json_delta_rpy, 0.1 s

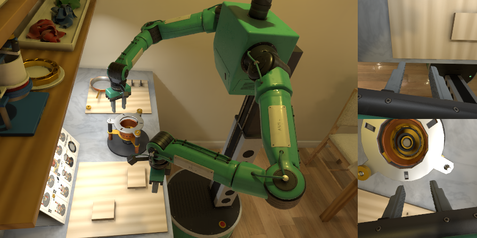R 584 -54 183, -1 1 -100, 85 52 0, 44. L 445 409 201, 0 0 -100, -17 -99 0, 42. Base. Camera 562 965 1015, -21 -73 -65, -98 15 14

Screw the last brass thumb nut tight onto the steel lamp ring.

{"right": {"position": {"x": 10.0, "y": -14.1, "z": -4.7}, "rotation": {"roll": -0.4, "pitch": -0.2, "yaw": 3.9}}}
